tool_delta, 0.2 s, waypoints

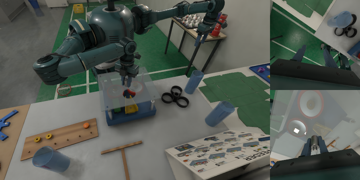R -43 477 456, -7 99 -13, 90 0 -43, 24. L 433 401 762, 0 100 0, -81 0 -58, 60. Base. Camera 693, 1 76 65, 100 -1 0

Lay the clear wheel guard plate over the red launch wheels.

R513495516500500500476 L500500501500500499500 B500500500
